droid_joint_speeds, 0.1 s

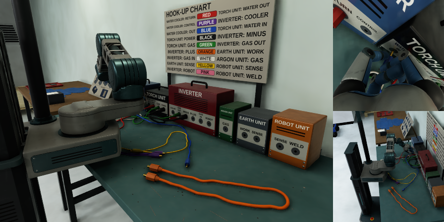R joints -3 -86 59 78 51 27 144, 469 468 57, 69 4 -73, 7 -100 0, 12, tips 0 -12 156, -14 0 128, 0 19 158, 23 0 97. Torso joints 594. Base. Camera -9 -726 391, 45 85 -28, 88 -47 -2

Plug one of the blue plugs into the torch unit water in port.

[0.00, 0.04, 0.01, -0.02, -0.01, -0.01, -0.03, 1.00, 0.000, 0.000, 0.000, 0.000, 0.000, 0.000, 0.000, 0.000, 0.000, 0.000, 0.000, 0.000, 0.000, 0.000, 0.000, 0.00]
